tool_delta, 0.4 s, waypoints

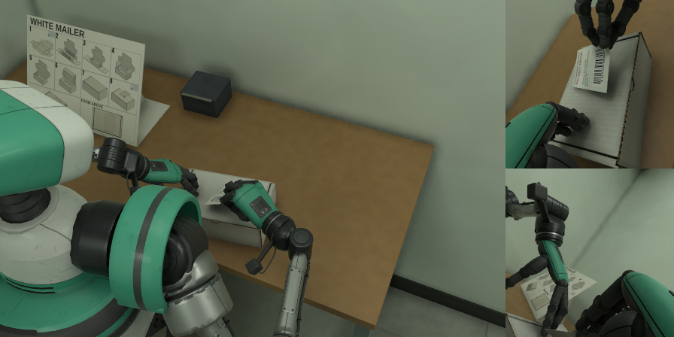R -115 940 710, -55 59 59, -40 -81 43, 0, tips 16 38 124, 21 49 125, 4 50 125, -12 46 121, -28 49 110. L -254 993 755, -5 100 -2, -89 -5 -45, 96, tips 15 12 123, 21 -106 124, 4 -106 125, -13 -107 122, -28 -103 103. Base. Camera 1094, -4 76 65, 100 6 0

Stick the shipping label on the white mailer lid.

R483529485510504496500t500506498i499494498m500497499r500500500l500500500 L500500500500500500500t500500500i500500499m500500500l500499499 B500500500
